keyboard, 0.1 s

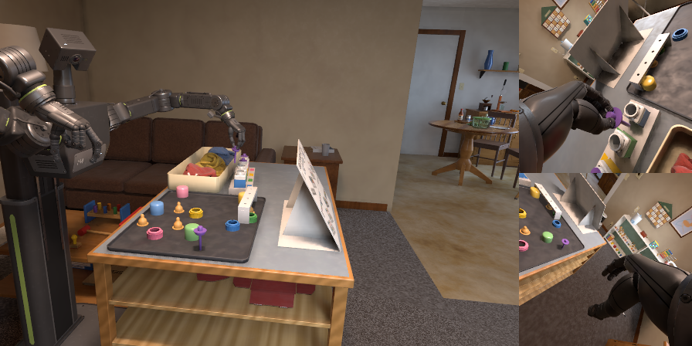R -376 188 729, 0 100 0, 98 0 18, 56, tips 13 5 105, 20 74 105, 5 74 105, -9 34 55, -18 33 50. L -90 316 1532, -1 100 0, -88 0 48, 7, tips 12 -30 104, 20 -51 105, 5 -48 105, -9 -36 47, -18 -35 43. Base. Camera 521, 1 27 96, 100 -4 0

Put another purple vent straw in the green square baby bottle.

L> d6 f3 w11 x7
